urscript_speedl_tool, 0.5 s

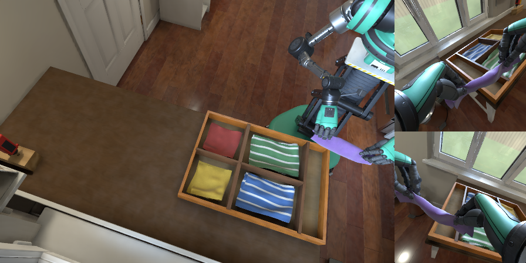R 615 860 461, 27 92 -29, -37 -18 -91, 1, tips 15 35 127, 22 51 126, 3 50 127, -13 48 122, -28 49 109. L 748 861 384, -37 92 11, 63 17 76, 0, tips 16 -34 126, 21 -49 125, 3 -49 126, -13 -47 121, -27 -49 109. Base. Camera 1764, 6 88 47, 100 -7 0

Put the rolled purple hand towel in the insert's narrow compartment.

speedl(in_tool([0.000, 0.000, 0.000, 0.00, 0.00, 0.00]), a=5) # right
rq_move(255) # right
set_thumb([0.000, 0.000, 0.000]) # right
set_index([0.000, 0.000, 0.000]) # right
set_middle([0.000, 0.000, 0.000]) # right
set_ring([0.000, 0.000, 0.000]) # right
set_little([0.000, 0.000, 0.000]) # right
speedl(in_tool([0.000, 0.000, 0.000, 0.00, 0.00, 0.00]), a=5) # left
rq_move(255) # left
set_thumb([0.000, 0.000, 0.000]) # left
set_index([0.000, 0.000, 0.000]) # left
set_middle([0.000, 0.000, 0.000]) # left
set_ring([0.000, 0.000, 0.000]) # left
set_little([0.000, 0.000, 0.000]) # left
set_base([-0.008, 0.103, -0.025])
